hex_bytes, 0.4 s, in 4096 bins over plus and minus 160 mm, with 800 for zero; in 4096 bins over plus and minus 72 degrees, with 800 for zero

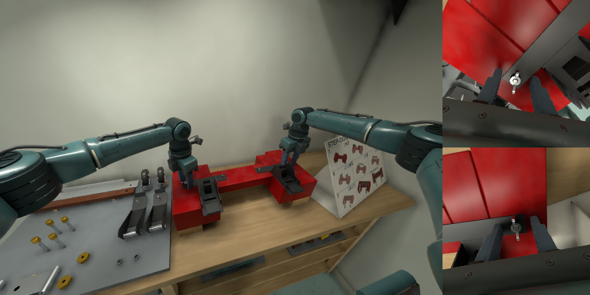R 294 386 517, -1 100 1, 94 0 35, 45. L -128 386 398, 0 100 0, 69 0 -73, 45. Base. Head -15 31. Camera 526, 0 52 86, 100 0 0

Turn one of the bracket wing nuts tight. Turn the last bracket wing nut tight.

7FF8008008088014F2FFF8048017FB7FE7FE4EAFFE800800800800800
